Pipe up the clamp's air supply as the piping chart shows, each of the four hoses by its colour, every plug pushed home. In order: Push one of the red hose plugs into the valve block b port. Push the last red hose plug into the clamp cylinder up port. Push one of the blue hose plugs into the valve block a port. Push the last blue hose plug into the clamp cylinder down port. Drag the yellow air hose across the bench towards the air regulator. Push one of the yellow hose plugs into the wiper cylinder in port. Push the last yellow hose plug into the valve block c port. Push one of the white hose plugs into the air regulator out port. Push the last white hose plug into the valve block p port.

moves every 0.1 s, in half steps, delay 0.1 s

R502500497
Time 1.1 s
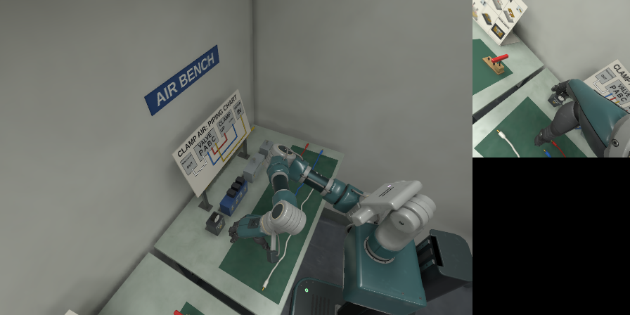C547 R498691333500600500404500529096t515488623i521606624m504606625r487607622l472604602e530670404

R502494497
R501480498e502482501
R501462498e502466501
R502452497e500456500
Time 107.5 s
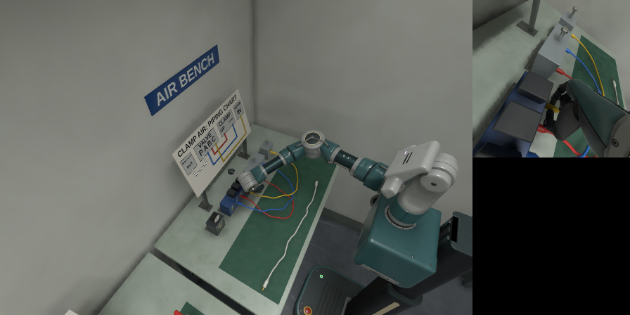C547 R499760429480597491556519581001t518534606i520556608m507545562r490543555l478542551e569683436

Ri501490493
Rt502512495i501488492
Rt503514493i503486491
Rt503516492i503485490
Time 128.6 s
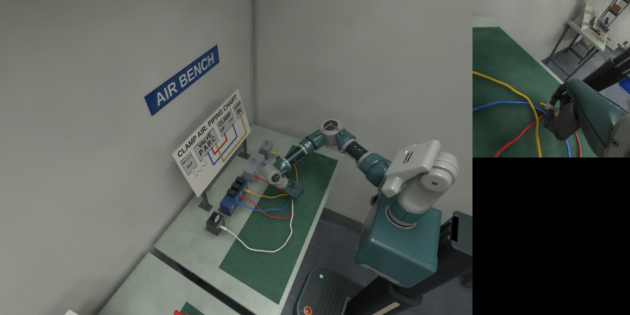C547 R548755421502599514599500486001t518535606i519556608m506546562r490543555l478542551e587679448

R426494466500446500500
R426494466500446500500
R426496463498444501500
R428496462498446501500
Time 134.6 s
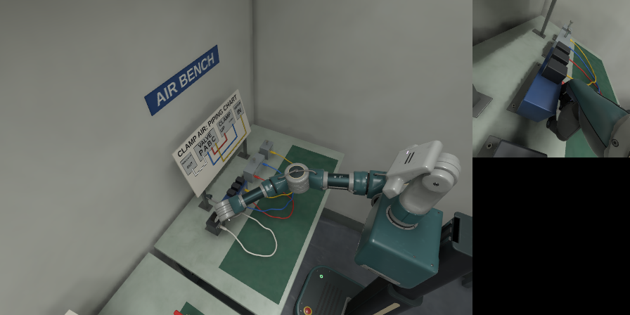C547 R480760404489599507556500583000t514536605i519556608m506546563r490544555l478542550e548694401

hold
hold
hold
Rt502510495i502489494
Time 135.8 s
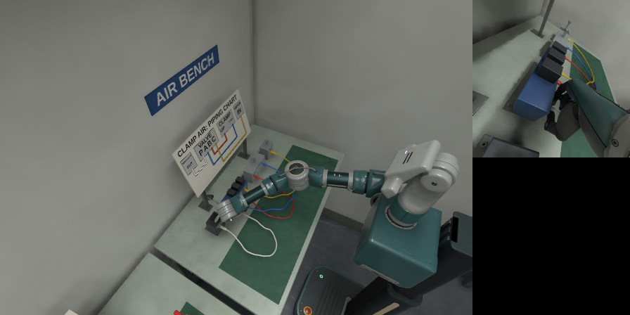C547 R483756403489599507556500583011t515529607i518563608m506545564r490542557l478541552e550692405

R556420467t502498499i499504499m500498508r500498507l501499503
R570410459m500500506l501498503e517434551
R574410455t501502499i500499500m500500504r500500504e514406541
R574418455l501499503
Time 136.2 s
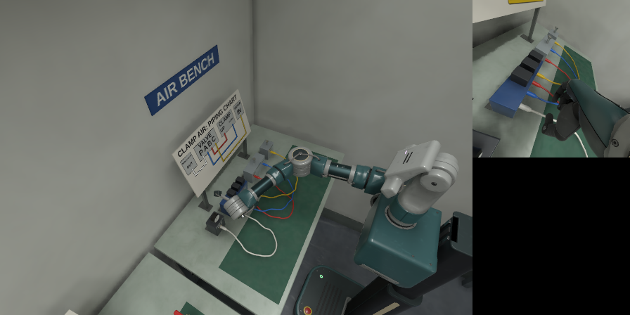C547 R496739395488599507556501583014t517526606i517567607m506544573r490540564l479538556e553679416

R569428457r500500502e512414514
R552450469e510426502
R533468480l500500501e507442496
R515486490e502472496
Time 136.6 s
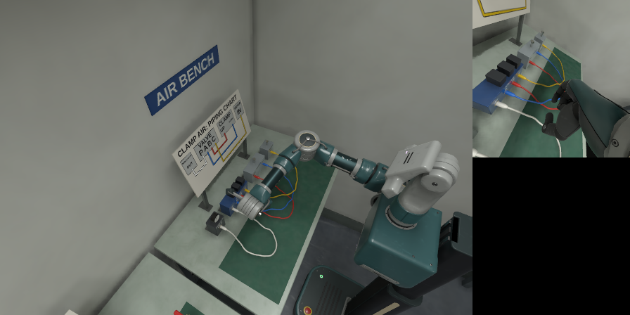C547 R507728389488599508556500583013t517527606i517567608m506543574r490540566l479538558e556664417

Rl500501501
hold
hold
hold
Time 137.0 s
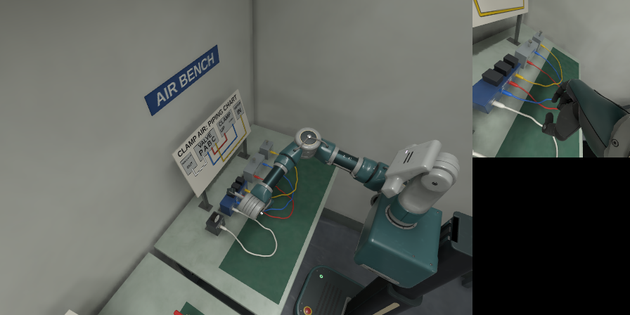C547 R507727389489599507556500583013t517527606i517567608m506543574r490540566l479539559e556663417

R502498496
hold
hold
hold
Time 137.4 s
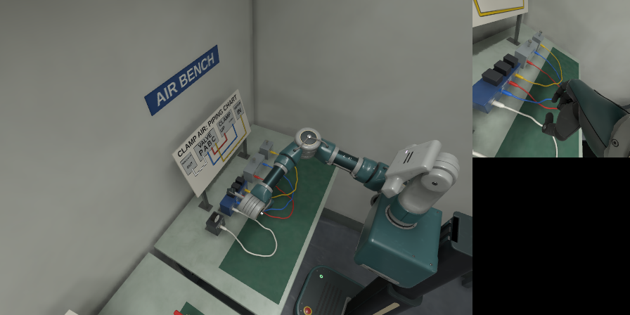C547 R507727389489599507556500583013t517527606i517567608m506543574r490540566l479539559e556663417

hold
hold
hold
hold
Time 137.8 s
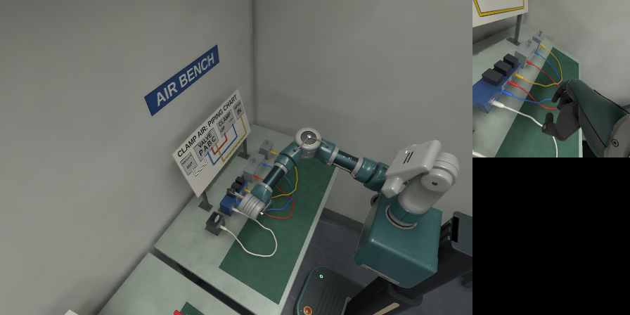C547 R507727389489599507556500583013t517527606i517567608m506543574r490540566l479539559e556663417

done
